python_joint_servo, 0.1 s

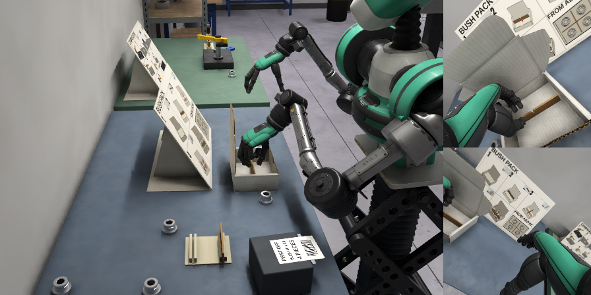R joints -13 35 52 143 61 -104 4, 306 -394 188, 0 0 -100, 100 0 0, 96, tips 15 -12 123, 21 106 124, 4 106 125, -13 107 122, -28 104 102. L joints 51 6 -74 110 11 -106 77, 381 -104 65, 0 0 -100, -100 -1 0, 17, tips 15 -31 124, 24 -63 126, 6 -62 125, -10 -40 66, -21 -39 60. Torso joints 288. Base. Camera 548 1037 717, -5 -88 -47, -100 6 -1
right.servo_j([-0.227, 0.607, 0.907, 2.503, 1.056, -1.811, 0.075])
right.gripper.move(0.096)
right.move_thumb(0.015, -0.012, 0.123)
right.move_index(0.021, 0.106, 0.124)
right.move_middle(0.004, 0.106, 0.125)
right.move_ring(-0.013, 0.107, 0.122)
right.move_little(-0.028, 0.104, 0.102)
left.servo_j([0.887, 0.108, -1.288, 1.915, 0.193, -1.856, 1.351])
left.gripper.move(0.017)
left.move_thumb(0.015, -0.031, 0.124)
left.move_index(0.024, -0.063, 0.126)
left.move_middle(0.006, -0.062, 0.125)
left.move_ring(-0.010, -0.040, 0.066)
left.move_little(-0.021, -0.039, 0.060)
torso.move(0.288)
base.move(0.000, 0.000, 0.000)

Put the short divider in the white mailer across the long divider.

right.servo_j([-0.224, 0.610, 0.908, 2.504, 1.059, -1.814, 0.078])
left.servo_j([0.916, 0.128, -1.269, 1.962, 0.232, -1.893, 1.349])
left.move_thumb(0.015, -0.030, 0.125)
left.move_little(-0.021, -0.039, 0.059)
torso.move(0.287)
